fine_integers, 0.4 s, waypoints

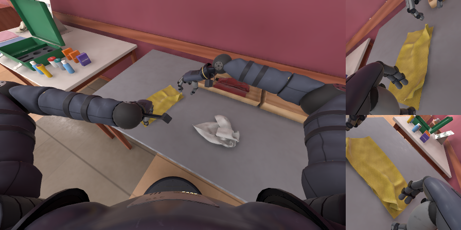R 596 -76 89, 9 9 -99, 39 91 12, 43, tips 15 18 124, 24 76 125, 6 76 125, -10 40 66, -22 40 59. L 420 112 89, 9 9 -99, -99 8 -8, 43, tips 15 -18 125, 23 -76 126, 6 -76 126, -10 -40 66, -21 -39 60. Base. Head 0 54. Camera 123 -1 524, 58 0 -81, 0 -100 0
59584,-7586,8937,6243,30003,1613,4327,1481,1797,12448,2375,7618,12519,599,7629,12522,-1027,3986,6605,-2166,3951,5948,41955,11161,8885,-20547,22105,78,4332,1510,-1788,12452,2335,-7620,12562,647,-7619,12551,-957,-4026,6559,-2138,-3874,5968,0,0,0,-6,9495

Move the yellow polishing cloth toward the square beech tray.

54523,-3611,10209,12776,28219,1077,4799,1489,1504,12442,2373,7848,12511,596,7861,12516,-1033,3986,6607,-2145,3953,5960,45588,15594,10030,-17285,25508,-361,4796,1514,-1514,12447,2333,-7851,12555,643,-7853,12545,-959,-4029,6574,-2122,-3875,5971,-2,1,0,-10,9492
